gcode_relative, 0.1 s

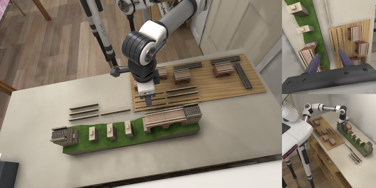R 684 -191 173, 1 0 -100, -91 40 -1, 60. Base. Camera 932 -302 670, -46 16 -87, 52 85 -12

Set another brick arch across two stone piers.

G91 G1 X-19.1 Y5.0 Z-12.0 A0.3 B0.1 C-0.3 S59.8
